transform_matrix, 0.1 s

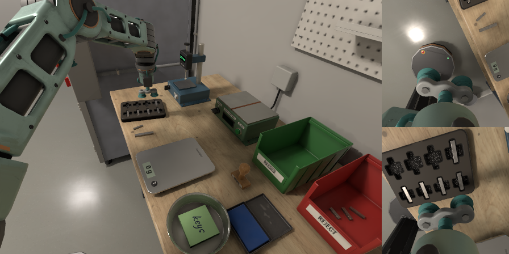R 683 -156 99, 0 0 -100, 56 -83 0, 40. L 457 -46 290, 0 0 -100, 0 -100 0, 40. Camera 84 -516 501, 75 22 -63, 32 -95 5
right matrix: 0.827 0.562 -0.003 0.683 0.562 -0.827 0.000 -0.156 -0.002 -0.002 -1.000 0.099; gripper: 0.040
left matrix: 1.000 0.000 0.001 0.457 0.000 -1.000 0.000 -0.046 0.001 0.000 -1.000 0.290; gripper: 0.040

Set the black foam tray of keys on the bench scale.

right matrix: 0.825 0.565 0.003 0.702 0.565 -0.825 0.002 -0.140 0.003 0.000 -1.000 0.091
left matrix: 1.000 0.001 0.000 0.457 0.001 -1.000 0.000 -0.046 0.000 0.000 -1.000 0.290
